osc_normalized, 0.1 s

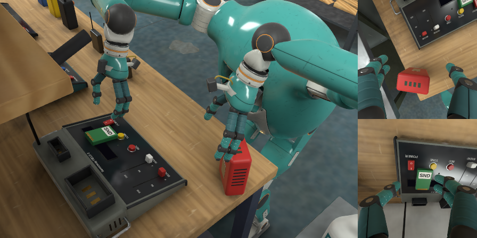R 540 -128 118, 37 10 -92, -15 99 5, 70, tips 0 -45 146, 12 43 147, -12 43 147. L 423 166 178, 40 -11 -91, -48 -87 -10, 120, tips 0 69 145, 12 -68 147, -12 -67 147. Camera 824 528 746, -45 -55 -70, -78 63 0

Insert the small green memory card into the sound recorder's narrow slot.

[0.025, 0.050, 0.005, -0.023, -0.005, -0.073, -0.12, 0.000, 0.000, 0.000, 0.000, 0.000, 0.000, 0.000, 0.000, 0.000, -0.057, 0.053, -0.005, -0.010, 0.039, -0.035, -0.91, 0.000, 0.000, 0.000, 0.000, 0.000, 0.000, 0.000, 0.000, 0.000]
